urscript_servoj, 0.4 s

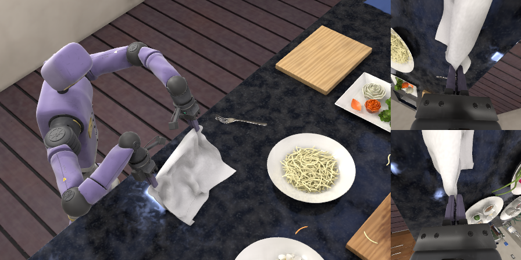R joints 102 77 -79 129 -94 101 -10, 312 -264 161, 26 -15 -95, 82 -49 30, 2. L joints 112 4 -99 65 102 -75 -61, 449 -54 171, 25 -16 -95, -82 49 -30, 2. Torso joints 397. Camera 503 -1168 1440, -3 66 -75, 100 -3 -6
servoj([1.7838, 1.3495, -1.3776, 2.2436, -1.6435, 1.7647, -0.1790]) # right
rq_move(246) # right
servoj([1.9588, 0.0772, -1.7289, 1.1395, 1.7729, -1.3133, -1.0580]) # left
rq_move(248) # left
set_torso([0.397])

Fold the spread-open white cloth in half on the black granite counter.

servoj([1.8623, 1.3228, -1.3136, 2.2009, -1.8527, 1.8195, -0.2391]) # right
rq_move(234) # right
servoj([2.0020, 0.0358, -1.6467, 1.0198, 1.6679, -1.1524, -1.1220]) # left
rq_move(255) # left
